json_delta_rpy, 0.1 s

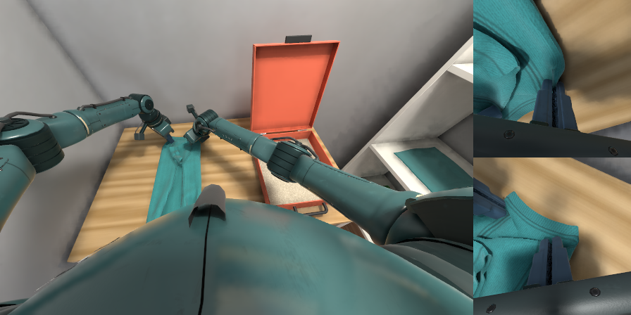R 622 122 19, 44 44 -79, 71 -71 0, 3. L 625 221 18, 13 -12 -98, 71 71 1, 3. Base. Camera 102 -10 533, 60 -8 -80, -13 -99 0

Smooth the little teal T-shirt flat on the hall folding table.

{"right": {"position": {"x": 2.9, "y": -3.0, "z": 0.6}, "grip": 0.35}, "left": {"grip": 0.00}}
